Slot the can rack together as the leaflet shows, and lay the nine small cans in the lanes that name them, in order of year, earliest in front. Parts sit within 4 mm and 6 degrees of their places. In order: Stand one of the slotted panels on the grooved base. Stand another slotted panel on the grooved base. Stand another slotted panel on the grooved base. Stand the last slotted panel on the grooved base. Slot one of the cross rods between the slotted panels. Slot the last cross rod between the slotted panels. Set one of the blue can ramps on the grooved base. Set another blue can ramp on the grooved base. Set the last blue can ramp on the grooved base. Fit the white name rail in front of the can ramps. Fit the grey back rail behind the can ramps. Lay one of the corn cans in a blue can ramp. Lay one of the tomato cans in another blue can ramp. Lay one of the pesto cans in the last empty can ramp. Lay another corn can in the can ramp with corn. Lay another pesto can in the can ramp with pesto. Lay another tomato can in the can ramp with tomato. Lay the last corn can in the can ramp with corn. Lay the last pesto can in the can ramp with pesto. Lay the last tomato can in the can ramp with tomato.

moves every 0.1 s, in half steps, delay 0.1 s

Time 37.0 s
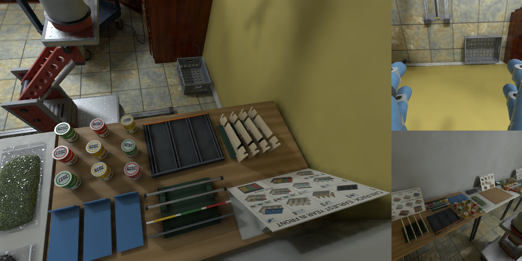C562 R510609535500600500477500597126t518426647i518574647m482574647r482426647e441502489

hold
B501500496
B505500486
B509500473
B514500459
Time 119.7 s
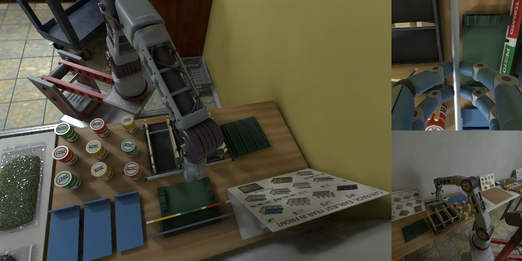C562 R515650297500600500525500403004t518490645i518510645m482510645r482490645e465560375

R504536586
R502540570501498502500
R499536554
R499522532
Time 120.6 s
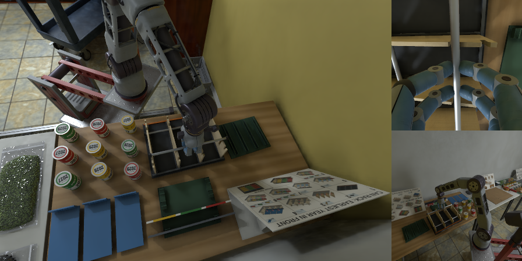C562 R515659317500600500527500404004t518490645i518510645m482510645r482490645e463556384

R487506500501502496500
R496512499
R500520500
R498526501
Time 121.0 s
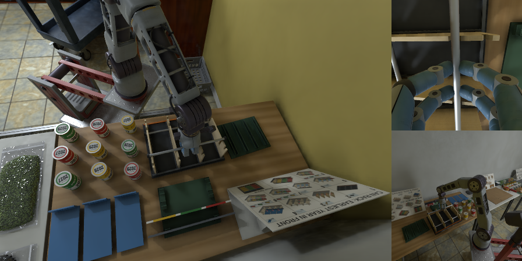C562 R513661317502600501526500404004t518490645i518510645m482510645r482490645e462556384

R498542501
R499554498
R499548498
R500532500t500510495i500485493m500485493r500516493
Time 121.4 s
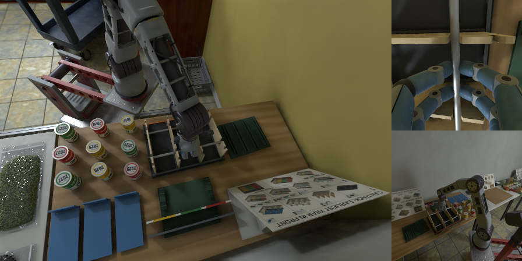C562 R513671317502600501526501404004t518489645i518510645m482510645r482490645e465558380

R500516500t500503499i500495498m500495498r500506498
R501506502t500499500i500501500m500501500r500499500
hold
Rt500499500
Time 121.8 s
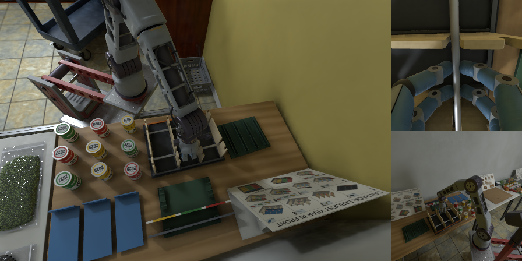C562 R513674317502600501526500404007t518488646i518511646m482512646r482488645e465558379

R498498501i500500499m500501500r500499500
R498496501t500497500i500502500m500503500r500497500
Ri500503500r500497500
Rr500498500
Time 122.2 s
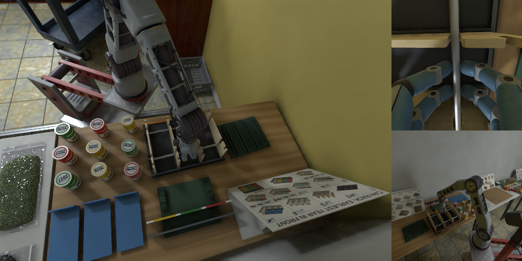C562 R513673317502600501526500404011t518486646i518513646m482513646r482486645e465558380

Rt500498500i500504500m500503500r500498500
Ri500503501m500503501r500498501
R500494500t500500501i500501501m500501501r500499501
R500468500t500502500i500496499m500496499r500503500
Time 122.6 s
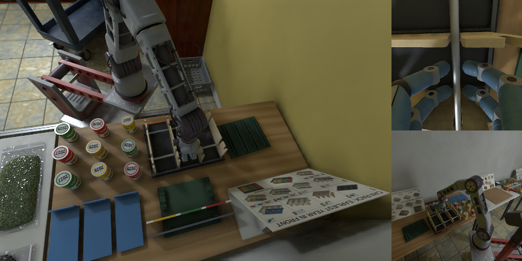C562 R513673317502600501526500404017t518484646i518516646m482516646r482484646e465558380

R500438500t500499500i500499500m500499500r500500501
R500412500t500500501
R499398502t500499501
R501392502
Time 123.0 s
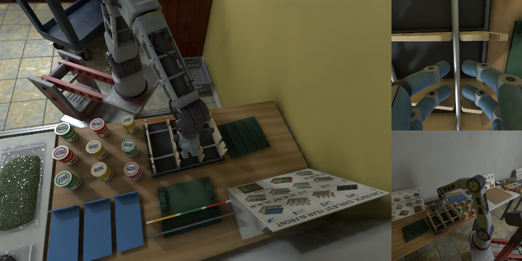C562 R513658317502600501526500404015t518484647i518515646m482515646r482484647e460554386

R502394499
R496396495501502502500
R486398489
R464414475
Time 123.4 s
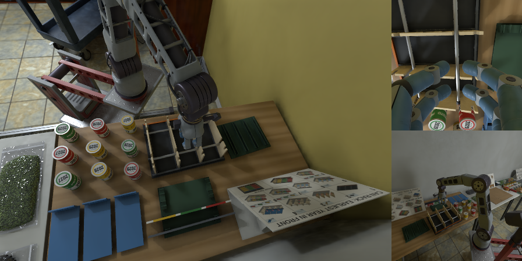C562 R512635316502600501526500403016t518484647i518515646m482515646r482484647e456552391

R437432464
R420458454501502502500
R413478450
R408494450
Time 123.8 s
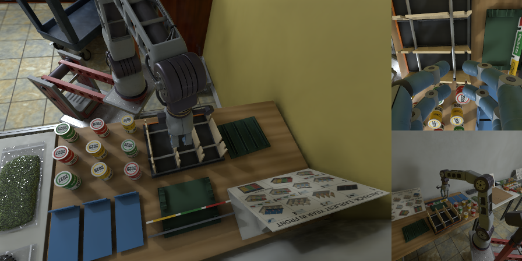C562 R501623310502600501525500403016t518484647i518515646m482515646r482484647e453552391

R406500448
R411510445
R417520443
R425538443499502502500
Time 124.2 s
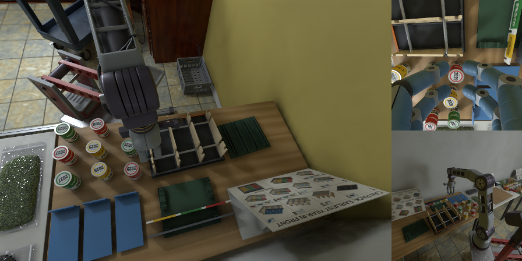C562 R479623297502600501525501403016t518484647i518515646m482515646r482484647e448553384

R435556442
R456574442
R473584443
R484590444
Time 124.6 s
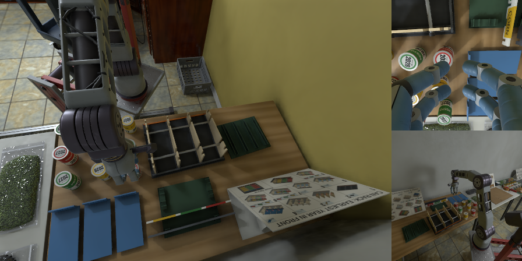C562 R467634285501600501524501403016t518484647i518515646m482515646r482484647e447556376

R487588448498502501500
R490576457
R491560469
R495534483
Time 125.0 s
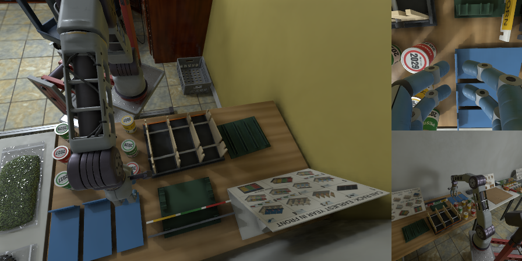C562 R464652274501600501523501403016t518484647i518515646m482515646r482484647e448562363

R498512494
hold
hold
R488520503
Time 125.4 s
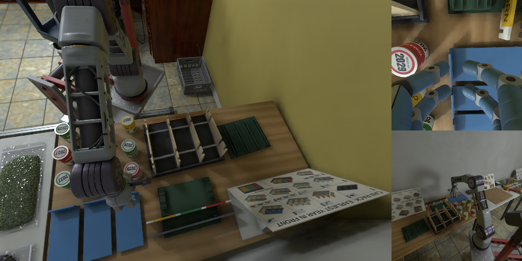C562 R464657272501600500523500403016t518484647i518515646m482515646r482484647e448564360

R476542509
R472558510
R476566509
R483568505
